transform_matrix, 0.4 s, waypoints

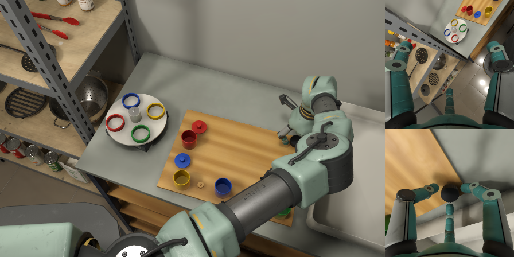R 454 -627 882, -1 0 -100, 10 -99 0, 50, tips 0 -33 147, 29 16 146, -28 16 147. L 373 134 1263, 46 -50 -73, -80 -60 -8, 142, tips 0 82 147, 71 -41 147, -71 -41 147. Base. Camera -30 -308 1784, 52 0 -86, -5 -100 -3
right matrix: 0.995 0.102 -0.010 0.454 0.102 -0.995 -0.001 -0.627 -0.010 0.000 -1.000 0.882; gripper: 0.050; thumb: 0.000 -0.033 0.147; index: 0.029 0.016 0.146; middle: -0.028 0.016 0.147
left matrix: 0.399 -0.795 0.456 0.373 -0.620 -0.601 -0.504 0.134 0.675 -0.081 -0.733 1.263; gripper: 0.142; thumb: 0.000 0.082 0.147; index: 0.071 -0.041 0.147; middle: -0.071 -0.041 0.147
base: 0.000 0.000 0.000

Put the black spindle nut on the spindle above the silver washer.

right matrix: 0.995 0.101 0.002 0.453 0.101 -0.995 -0.002 -0.627 0.002 0.002 -1.000 0.875; middle: -0.028 0.016 0.146
left matrix: 0.399 -0.795 0.457 0.373 -0.620 -0.601 -0.505 0.134 0.676 -0.082 -0.732 1.263
base: 0.000 0.000 0.001
